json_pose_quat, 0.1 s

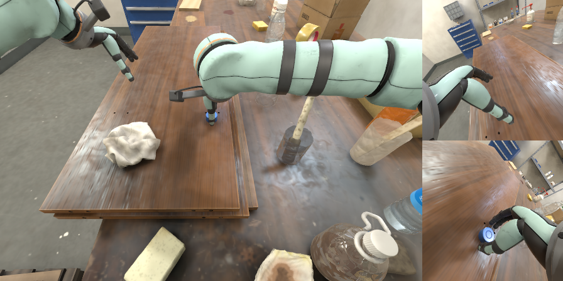R 633 -10 65, -1 0 -100, 100 0 -1, 46, tips 13 10 104, 18 69 105, 3 69 105. L 701 182 158, 7 -42 -91, -98 -18 0, 81, tips 13 10 103, 17 -87 105, 3 -90 105. Camera 276 -1 384, 64 -2 -77, -2 -100 1
{"right": {"position": [0.633, -0.010, 0.065], "rotation": [0.004, -0.707, -0.707, 0.003], "gripper": 0.046, "thumb": [0.013, 0.010, 0.104], "index": [0.018, 0.069, 0.105], "middle": [0.003, 0.069, 0.105]}, "left": {"position": [0.701, 0.182, 0.158], "rotation": [0.140, 0.748, -0.627, 0.166], "gripper": 0.081, "thumb": [0.013, 0.010, 0.103], "index": [0.017, -0.087, 0.105], "middle": [0.003, -0.090, 0.105]}}

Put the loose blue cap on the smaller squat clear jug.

{"right": {"position": [0.633, -0.009, 0.058]}, "left": {"position": [0.700, 0.182, 0.158], "thumb": [0.013, 0.010, 0.104], "index": [0.017, -0.089, 0.105]}}
